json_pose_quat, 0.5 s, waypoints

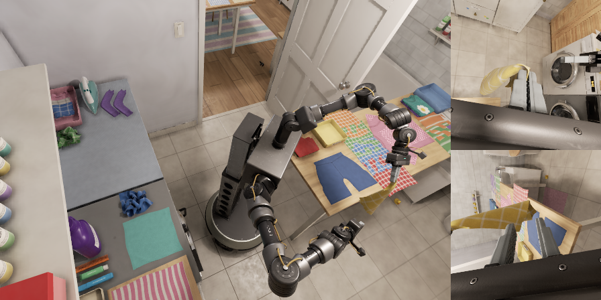R 537 -150 1143, 51 71 -48, -3 -54 -84, 30. L 587 86 1268, 29 -66 -69, -70 -64 32, 2. Base. Camera 77 -801 2238, -19 53 -83, 88 47 9
{"right": {"position": [0.537, -0.150, 1.143], "rotation": [0.459, -0.848, 0.141, -0.227], "gripper": 0.030}, "left": {"position": [0.587, 0.086, 1.268], "rotation": [0.284, 0.865, -0.314, 0.270], "gripper": 0.002}, "base": [0.000, 0.000, 0.000]}

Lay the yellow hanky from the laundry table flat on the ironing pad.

{"right": {"position": [0.540, -0.144, 1.130], "rotation": [0.509, -0.787, 0.307, -0.167]}, "left": {"position": [0.589, 0.085, 1.269], "rotation": [0.293, 0.874, -0.284, 0.262], "gripper": 0.003}}
